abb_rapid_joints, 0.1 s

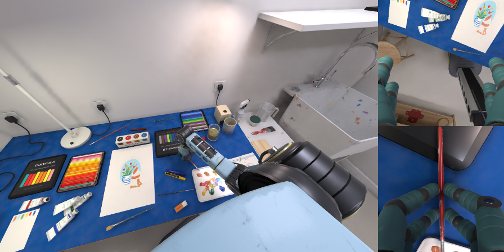R joints 7 11 -10 88 12 -94 96, 430 -241 25, -2 -1 -100, 7 -100 1, 3, tips 19 -9 131, 19 10 131, -19 11 131, -19 -9 131. L joints 120 57 -90 86 105 -116 123, 466 328 524, 0 0 -100, 0 -100 0, 112, tips 19 66 131, 19 -66 131, -19 -66 131, -19 66 131. Torso joints 773. Base. Head -34 49. Camera 118 -43 731, 54 -37 -75, -56 -83 0
T_ROB_R: MoveAbsJ [6.9,11.2,-10.0,88.3,12.0,-94.3,95.6], vmax, fine, tool0;
T_ROB_R: g_MoveTo 2.6;
T_ROB_R: Set_thumb [18.6,-8.9,131.4];
T_ROB_R: Set_index [18.6,9.9,131.1];
T_ROB_R: Set_middle [-18.6,10.7,130.8];
T_ROB_R: Set_ring [-18.6,-8.9,130.9];
T_ROB_L: MoveAbsJ [119.5,57.0,-89.7,86.2,105.4,-115.7,122.7], vmax, fine, tool0;
T_ROB_L: g_MoveTo 111.7;
T_ROB_L: Set_thumb [18.6,66.1,131.1];
T_ROB_L: Set_index [18.6,-66.1,131.0];
T_ROB_L: Set_middle [-18.6,-66.1,131.0];
T_ROB_L: Set_ring [-18.6,66.1,131.1];
Set_torso [773.4];
Set_base [0.0,0.0,0.0];
Set_head [-34.3,48.8];

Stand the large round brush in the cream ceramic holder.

T_ROB_R: MoveAbsJ [7.0,11.2,-10.0,88.3,12.0,-94.4,95.6], vmax, fine, tool0;
T_ROB_R: g_MoveTo 0.0;
T_ROB_R: Set_thumb [18.6,-3.0,129.4];
T_ROB_R: Set_index [18.6,2.1,128.2];
T_ROB_R: Set_middle [-18.6,3.9,127.9];
T_ROB_R: Set_ring [-18.6,-3.1,128.2];
Set_base [0.1,0.1,0.0];
